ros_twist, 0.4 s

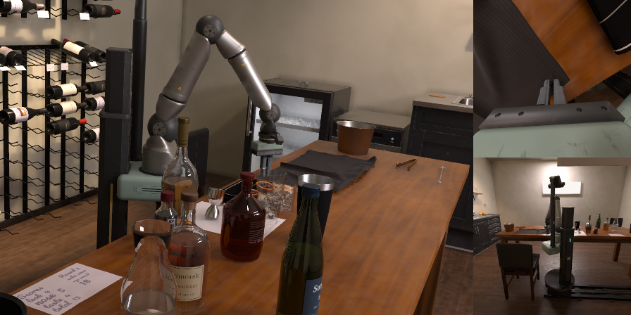R 416 -22 775, 1 1 -100, -91 -41 -1, 7. Base. Camera 69 -2072 1331, 11 97 -24, 99 -10 8

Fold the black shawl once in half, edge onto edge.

twist: {linear: {x: 0.019, y: 0.008, z: 0.000}, angular: {x: 0.01, y: 0.00, z: 0.00}}
gripper: {position: 0.000}
cmd_vel: {linear: {x: 0.000, y: 0.000}, angular: {z: 0.000}}
